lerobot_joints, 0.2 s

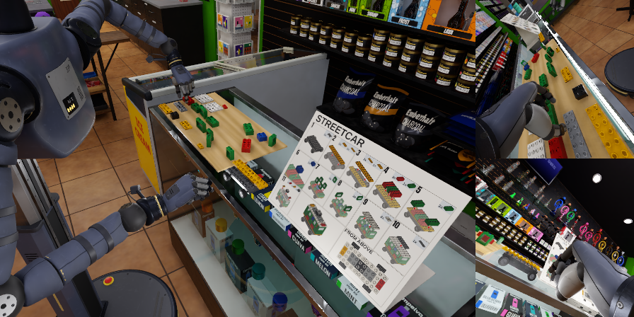R joints 0 37 -53 114 -91 -34 112, 452 -51 74, 78 37 -50, 45 22 86, 0, tips 21 44 80, 18 47 124, 6 43 74, -10 40 66, -22 39 60. L joints 43 104 -84 86 153 -53 -109, 304 574 70, 3 2 -100, -56 83 0, 32, tips 15 -14 125, 15 -80 125, 6 -43 75, -10 -40 66, -22 -39 60. Torso joints 865. Base. Camera 511 -748 674, 2 82 -58, 100 -3 0
{"right_j1.pos": 0.4, "right_j2.pos": 36.9, "right_j3.pos": -53.3, "right_j4.pos": 114.2, "right_j5.pos": -90.6, "right_j6.pos": -34.0, "right_j7.pos": 111.7, "right_grip.pos": 0, "right_thumb_x.pos": 20.9, "right_thumb_y.pos": 43.8, "right_thumb_z.pos": 80.3, "right_index_x.pos": 17.8, "right_index_y.pos": 47.1, "right_index_z.pos": 124.4, "right_middle_x.pos": 5.7, "right_middle_y.pos": 43.2, "right_middle_z.pos": 74.5, "right_ring_x.pos": -10.2, "right_ring_y.pos": 40.0, "right_ring_z.pos": 65.9, "right_little_x.pos": -22.4, "right_little_y.pos": 39.1, "right_little_z.pos": 59.8, "left_j1.pos": 43.3, "left_j2.pos": 103.6, "left_j3.pos": -83.7, "left_j4.pos": 85.5, "left_j5.pos": 153.1, "left_j6.pos": -53.2, "left_j7.pos": -109.3, "left_grip.pos": 33, "left_thumb_x.pos": 14.9, "left_thumb_y.pos": -14.3, "left_thumb_z.pos": 124.6, "left_index_x.pos": 14.7, "left_index_y.pos": -79.5, "left_index_z.pos": 125.3, "left_middle_x.pos": 6.1, "left_middle_y.pos": -43.3, "left_middle_z.pos": 74.6, "left_ring_x.pos": -10.1, "left_ring_y.pos": -40.1, "left_ring_z.pos": 66.2, "left_little_x.pos": -21.7, "left_little_y.pos": -39.1, "left_little_z.pos": 59.7, "t1.pos": 864.7, "forward.pos": 0.0, "left.pos": 0.0, "turn_left.pos": 0.0}

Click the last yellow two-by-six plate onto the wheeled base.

{"right_j1.pos": 0.4, "right_j2.pos": 36.8, "right_j3.pos": -53.3, "right_j4.pos": 114.1, "right_j5.pos": -90.6, "right_j6.pos": -34.0, "right_j7.pos": 111.6, "right_grip.pos": 0, "right_thumb_x.pos": 21.1, "right_thumb_y.pos": 44.7, "right_thumb_z.pos": 79.9, "right_index_x.pos": 17.5, "right_index_y.pos": 47.4, "right_index_z.pos": 124.4, "right_middle_x.pos": 5.7, "right_middle_y.pos": 43.2, "right_middle_z.pos": 74.4, "right_ring_x.pos": -10.2, "right_ring_y.pos": 40.1, "right_ring_z.pos": 65.6, "right_little_x.pos": -22.3, "right_little_y.pos": 39.1, "right_little_z.pos": 59.8, "left_j1.pos": 44.7, "left_j2.pos": 103.0, "left_j3.pos": -89.3, "left_j4.pos": 81.4, "left_j5.pos": 158.0, "left_j6.pos": -52.8, "left_j7.pos": -119.1, "left_grip.pos": 33, "left_thumb_x.pos": 14.9, "left_thumb_y.pos": -14.3, "left_thumb_z.pos": 124.6, "left_index_x.pos": 15.3, "left_index_y.pos": -79.1, "left_index_z.pos": 125.5, "left_middle_x.pos": 6.1, "left_middle_y.pos": -43.3, "left_middle_z.pos": 74.6, "left_ring_x.pos": -10.2, "left_ring_y.pos": -40.3, "left_ring_z.pos": 66.5, "left_little_x.pos": -21.4, "left_little_y.pos": -39.0, "left_little_z.pos": 59.7, "t1.pos": 864.6, "forward.pos": 0.1, "left.pos": 0.0, "turn_left.pos": 0.0}
